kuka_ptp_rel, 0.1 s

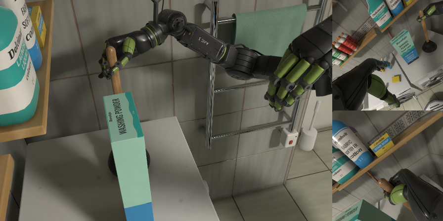R joints 71 50 -29 77 -104 56 -112, 661 -325 397, 47 83 -31, 87 -50 -1, 0, tips 14 41 122, 20 50 125, 4 47 122, -12 56 120, -27 87 110. L joints 144 15 -81 85 106 -104 73, 361 2 496, 0 0 -100, -100 0 0, 96, tips 15 12 123, 21 -106 124, 4 -106 125, -13 -107 122, -28 -104 102. Torso joints 405. Camera 671 389 820, -15 -77 -62, -97 23 -5

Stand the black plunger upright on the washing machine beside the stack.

R: PTP_REL {A1 -0.30, A2 -0.41, A3 -0.32, A4 0.88, A5 -0.90, A6 -0.42, A7 1.77}
